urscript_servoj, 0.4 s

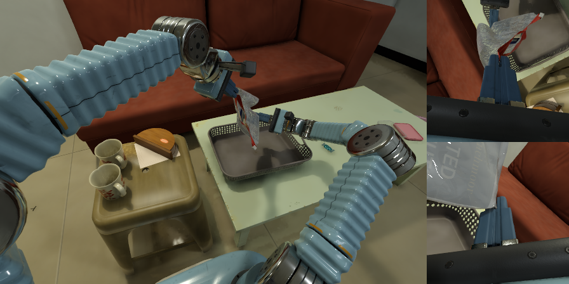R joints 65 45 32 82 62 65 5, 604 -443 545, 73 68 0, 50 -53 69, 2. L joints -45 32 11 74 -13 47 90, 457 -248 785, 33 -61 -72, -43 58 -69, 1. Torso joints 156. Camera 48 -33 1062, 65 -26 -71, -37 -93 0
servoj([1.1338, 0.7906, 0.5551, 1.4276, 1.0890, 1.1380, 0.0787]) # right
rq_move(251) # right
servoj([-0.7908, 0.5533, 0.1887, 1.2981, -0.2235, 0.8270, 1.5680]) # left
rq_move(251) # left
set_torso([0.156])

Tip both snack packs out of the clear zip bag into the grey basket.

servoj([1.1390, 0.8403, 0.5432, 1.3083, 1.0682, 1.1696, 0.0536]) # right
rq_move(255) # right
servoj([-0.8433, 0.5956, 0.1535, 1.3002, -0.2636, 0.7579, 1.6362]) # left
rq_move(255) # left
